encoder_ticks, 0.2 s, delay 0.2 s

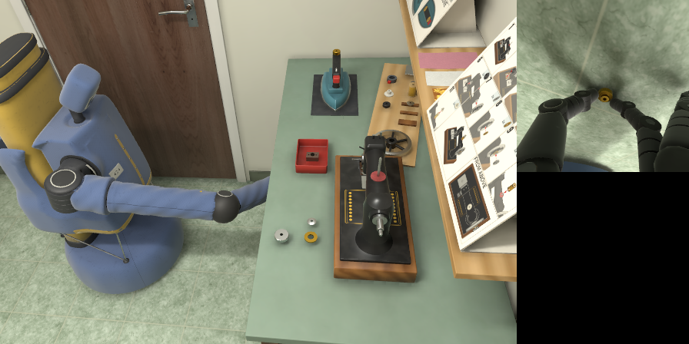R joints 80 -6 -117 62 -71 16 -136, 700 169 23, -28 -7 -96, 43 -90 -6, 72, tips 0 -19 178, 15 127 155, -15 23 179. Torso joints 80. Base. Camera 1082 -1147 1801, -21 68 -70, 97 21 -9
2954,1976,714,2756,1235,2235,501,72,0,-19,178,15,127,155,-15,23,179,80,0,0,2048

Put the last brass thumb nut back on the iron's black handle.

2952,1973,711,2753,1234,2233,502,58,0,-22,175,15,128,154,-15,13,177,79,0,0,2048
